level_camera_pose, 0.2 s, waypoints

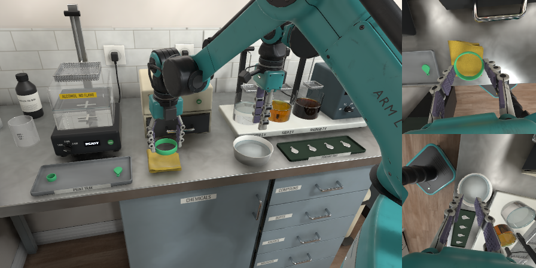R 192 377 698, 0 100 0, -24 0 97, 31. L -88 453 668, -4 99 9, 92 0 38, 68. Camera 1427, 2 53 85, 100 -4 0
R548594425500600500476500597031 L478613417496599509592500538068

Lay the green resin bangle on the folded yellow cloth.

R548594424 L477619417496599509593500538060
